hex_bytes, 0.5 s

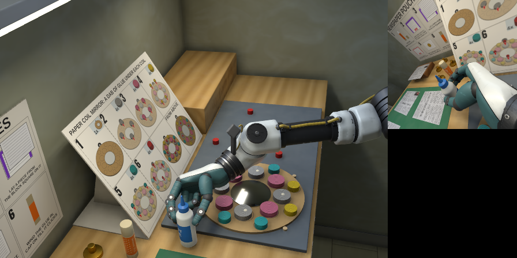R -64 613 640, -29 40 -87, -94 6 34, 29, tips 14 20 124, 23 64 125, 6 65 125, -10 43 56, -22 42 51. Base. Camera 684, -4 53 85, 100 7 0

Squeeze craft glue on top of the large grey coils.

7C77FE8267F98167F0DA17F77B4819801819812806828815800800800800800800800800800
